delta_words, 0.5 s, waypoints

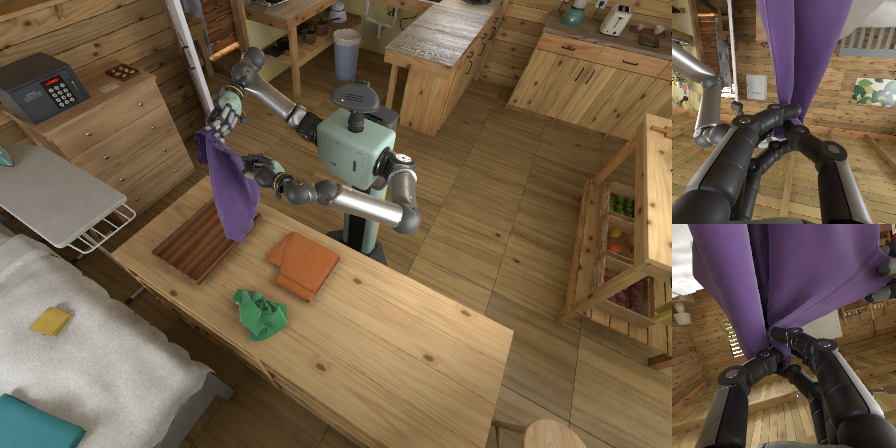R -380 630 838, -33 34 -88, 90 -17 -40, 1, tips 0 -7 144, 23 -6 143, 0 12 149, -23 -8 142. L -266 692 762, -75 14 65, -66 -1 -75, 0, tips 0 4 143, 23 9 142, 0 -12 150, -23 10 141. Base. Camera 1312, 2 80 60, 100 -2 0

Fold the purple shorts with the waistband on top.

R left 1 away 1 tipaway 0 close 1t500518489i500497498m500479491r500498499 L left 1 up 84 away 1 tipnear 5 ccw 5 tipright 4t500483490i500500500m500523490r500501499 B500500500
